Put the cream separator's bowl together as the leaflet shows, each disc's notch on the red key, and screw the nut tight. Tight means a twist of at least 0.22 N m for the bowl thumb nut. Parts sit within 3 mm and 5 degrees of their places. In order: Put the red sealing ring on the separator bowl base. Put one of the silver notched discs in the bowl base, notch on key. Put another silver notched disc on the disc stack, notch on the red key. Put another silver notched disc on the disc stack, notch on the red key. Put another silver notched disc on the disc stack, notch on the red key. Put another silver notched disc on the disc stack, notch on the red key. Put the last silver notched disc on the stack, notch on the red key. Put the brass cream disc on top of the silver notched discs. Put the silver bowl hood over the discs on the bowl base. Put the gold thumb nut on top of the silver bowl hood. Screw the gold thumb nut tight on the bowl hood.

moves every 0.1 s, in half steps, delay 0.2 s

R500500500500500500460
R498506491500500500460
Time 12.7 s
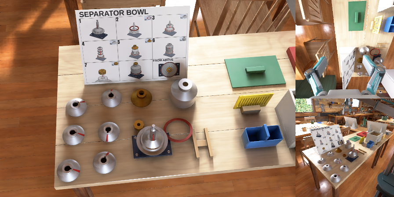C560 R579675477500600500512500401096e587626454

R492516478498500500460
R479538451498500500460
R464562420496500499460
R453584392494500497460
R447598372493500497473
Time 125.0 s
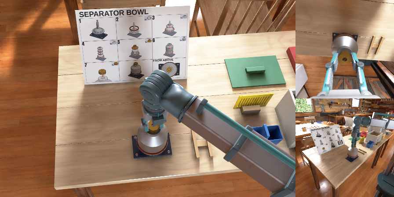C560 R510738368500600500598500519036e530683353

R498502500502640500500
R498502500502644500500
R498502500502646500500
R498502500502646500500
R496502499502646500500
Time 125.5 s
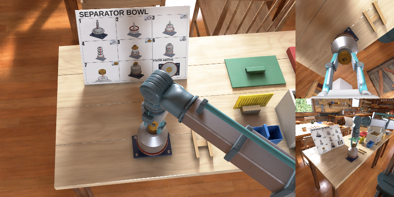C560 R511738368500600500578500437036e530683353

R496502501502646500500
R496502501502646500500
R496502501500646500500
R496502501500646500500
R496502501500646500500
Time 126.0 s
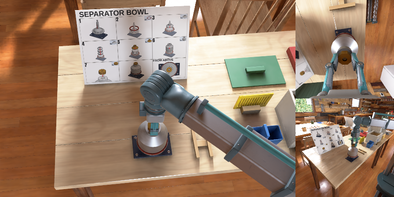C560 R511738368500600500492500400036e530683353

R496502501500646500500
R496502501500646500500
R498502502500646500500
R497502504500644500500
R497502504500644500500
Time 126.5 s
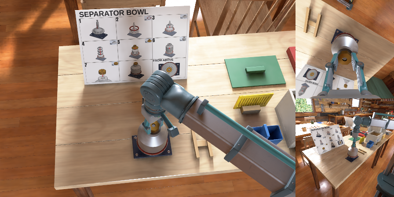C560 R511738368500600500413500450036e531683353

R497502504500646500500
R497502504500646500500
R497502504500646500500
R498502502500646500500
R498502502500646500500
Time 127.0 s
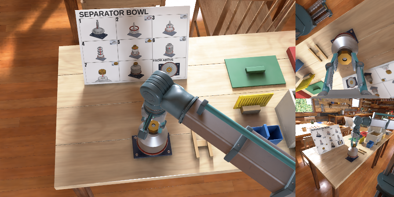C560 R510738368500600500410500543036e530683353

R500502502500646500500
R500502502500646500500
R500502502500644500500
R500502502500630500500
R500500502500610500500
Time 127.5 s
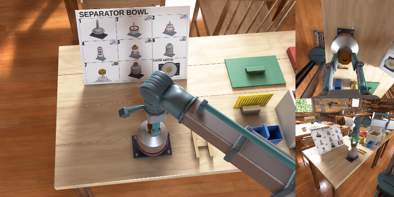C560 R510738368500600500494500600036e530683353

R500500502500574500500
R500500502500542500500
hold
hold
hold
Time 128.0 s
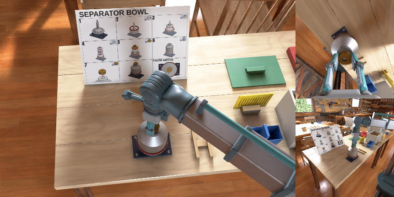C560 R510738368500600500542500591036e530683353

hold
R500500500500498500514
R500500500500498500510
hold
hold
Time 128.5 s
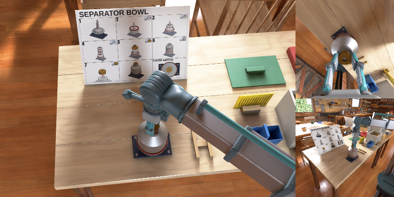C560 R510738368500600500544500590038e530683353

R500500500500496500500
R500500500500472500500
R500500500500438500500
R500500500500398500500
R500500500500366500500
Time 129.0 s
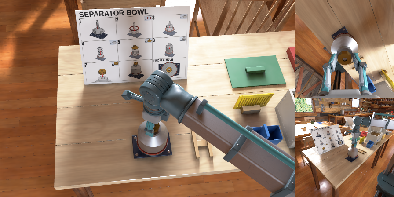C560 R510738368500600500537500593047e530683353

R500500500500348500500
R500500500500338500500
R500500500500336500500
R500500500500334500500
R500500500500334498500
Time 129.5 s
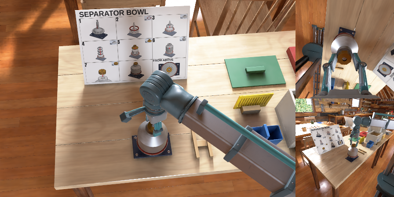C560 R510738368500600500450500586047e530683353

R500500500500334498500
R500500500500334498500
R500500500500334500500
R500500500500334500500
R500500500500334500500
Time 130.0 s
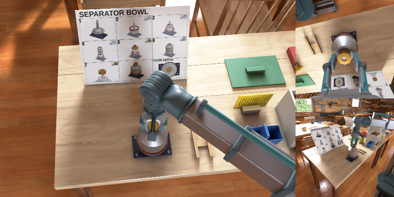C560 R510738368500600500402500482047e530683353

R500500500500334500500
R500500500500334498500
R500500500500334498500
R500500500500334498500
R500500500500334500500
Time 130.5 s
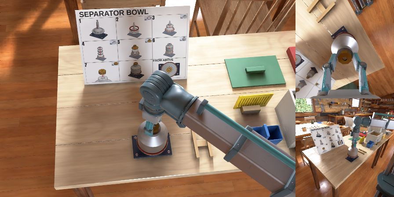C560 R510738368500600500462500407047e530683353

R500500500500334500500
R500500500500334500500
R500500500500334500500
R500500500500334500500
R500500500500336500500
